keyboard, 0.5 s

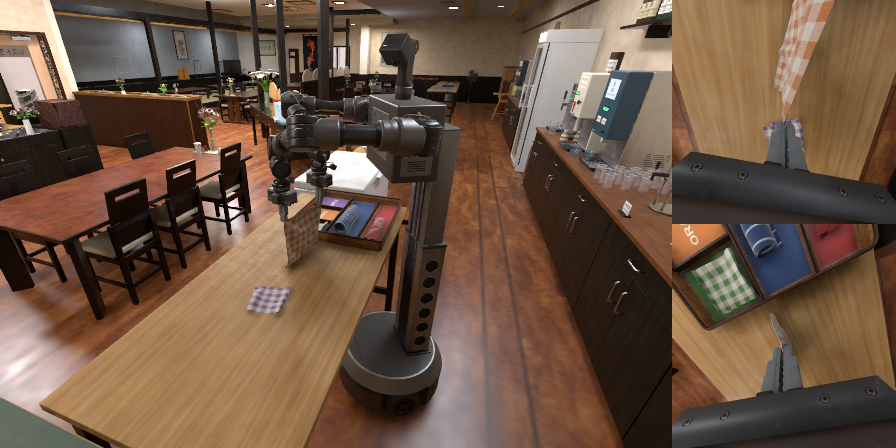R -71 579 1393, 0 100 0, 85 0 -53, 2. L -203 577 1189, 0 100 0, 84 0 -53, 2. Base. Camera 841, 0 45 89, 100 0 0

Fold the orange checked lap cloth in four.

R> d41 f23 s26 L> d40 f24 s24
